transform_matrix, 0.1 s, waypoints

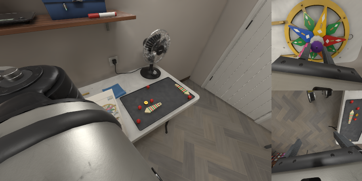R 385 -120 1201, 0 0 -100, 0 100 0, 110. L -68 686 832, -1 1 -100, -86 51 1, 38. Base. Head 49 46. Camera 93 61 1332, 46 52 -72, 75 -66 0
right matrix: -1.000 0.000 0.000 0.385 0.000 1.000 0.000 -0.120 0.000 0.000 -1.000 1.201; gripper: 0.110
left matrix: -0.510 -0.860 -0.006 -0.068 -0.860 0.510 0.005 0.686 -0.002 0.007 -1.000 0.832; gripper: 0.038
base: 0.000 0.000 0.000
head: 0.849 0.800

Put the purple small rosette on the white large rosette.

left matrix: -0.511 -0.860 -0.005 -0.067 -0.860 0.511 0.005 0.686 -0.002 0.007 -1.000 0.831; gripper: 0.028
base: -0.001 0.000 0.000
head: 0.848 0.800
